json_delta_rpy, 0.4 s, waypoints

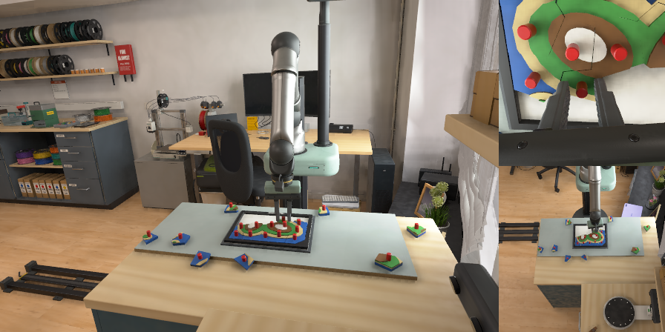R 500 33 48, 0 0 -100, 12 -99 0, 26. Base. Camera 1441 170 544, -92 -24 -31, -23 97 -6

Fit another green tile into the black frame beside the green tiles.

{"arm": {"position": {"x": 0.0, "y": 0.0, "z": 2.1}, "grip": 0.21}, "base": {"forward": 0.0, "left": -0.1, "turn_left": 0.0}}
